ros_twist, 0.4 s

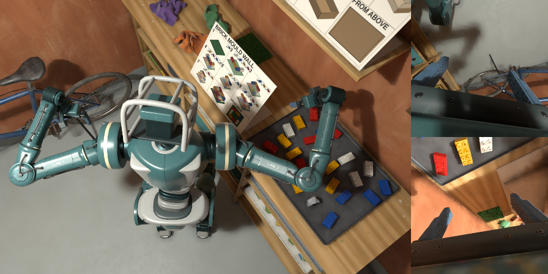R 259 -547 204, 45 16 -88, -34 94 0, 110. L 201 424 115, 0 0 -100, 0 100 0, 110. Base. Camera -429 -144 1320, 42 1 -91, 1 -100 0

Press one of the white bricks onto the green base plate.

right_twist: {linear: {x: -0.005, y: 0.005, z: -0.020}, angular: {x: -0.02, y: 0.07, z: -0.01}}
right_gripper: {position: 0.110}
left_twist: {linear: {x: 0.000, y: 0.000, z: 0.000}, angular: {x: 0.00, y: 0.00, z: 0.00}}
left_gripper: {position: 0.110}
cmd_vel: {linear: {x: -0.001, y: 0.000}, angular: {z: -0.002}}
